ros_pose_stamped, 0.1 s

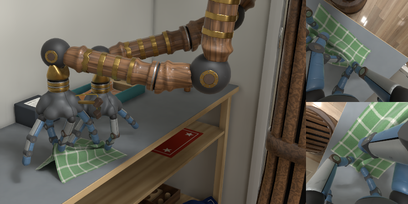R 472 308 21, -3 0 -100, 100 -6 -3, 35, tips 0 -24 179, 146 0 158, 0 31 179, -146 0 157. L 442 492 79, -4 1 -100, -100 9 4, 0, tips 0 -9 174, 116 0 177, 0 -27 174, -116 0 177. Base. Camera -531 1216 700, 61 -70 -37, -75 -67 3
right_pose: {position: {x: 0.4717, y: 0.3085, z: 0.0205}, orientation: {x: -0.728, y: -0.685, z: 0.012, w: 0.012}}
right_gripper: {position: 0.0351}
right_thumb: {thumb_x: 0.0000, thumb_y: -0.0237, thumb_z: 0.1789}
right_index: {index_x: 0.1456, index_y: 0.0000, index_z: 0.1579}
right_middle: {middle_x: 0.0000, middle_y: 0.0310, middle_z: 0.1794}
right_ring: {ring_x: -0.1460, ring_y: 0.0000, ring_z: 0.1573}
left_pose: {position: {x: 0.4415, y: 0.4920, z: 0.0789}, orientation: {x: 0.674, y: -0.739, z: -0.015, w: 0.012}}
left_gripper: {position: 0.0000}
left_thumb: {thumb_x: 0.0000, thumb_y: -0.0085, thumb_z: 0.1745}
left_index: {index_x: 0.1156, index_y: 0.0000, index_z: 0.1771}
left_middle: {middle_x: 0.0004, middle_y: -0.0266, middle_z: 0.1745}
left_ring: {ring_x: -0.1156, ring_y: 0.0000, ring_z: 0.1768}
base: {forward: 0.0000, left: 0.0000, turn_left: 0.000}

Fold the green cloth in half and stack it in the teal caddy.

right_pose: {position: {x: 0.4644, y: 0.3065, z: 0.0183}, orientation: {x: -0.728, y: -0.685, z: 0.015, w: 0.014}}
right_gripper: {position: 0.0297}
right_thumb: {thumb_x: 0.0000, thumb_y: -0.0187, thumb_z: 0.1789}
right_index: {index_x: 0.1459, index_y: 0.0000, index_z: 0.1577}
right_middle: {middle_x: -0.0004, middle_y: 0.0298, middle_z: 0.1790}
right_ring: {ring_x: -0.1460, ring_y: 0.0000, ring_z: 0.1577}
left_pose: {position: {x: 0.4400, y: 0.4921, z: 0.0788}, orientation: {x: 0.674, y: -0.739, z: -0.015, w: 0.012}}
left_thumb: {thumb_x: 0.0000, thumb_y: -0.0319, thumb_z: 0.1567}
left_index: {index_x: 0.1155, index_y: 0.0000, index_z: 0.1772}
left_middle: {middle_x: 0.0004, middle_y: 0.0063, middle_z: 0.1535}
left_ring: {ring_x: -0.1156, ring_y: 0.0000, ring_z: 0.1767}
base: {forward: -0.0001, left: 0.0002, turn_left: 0.000}
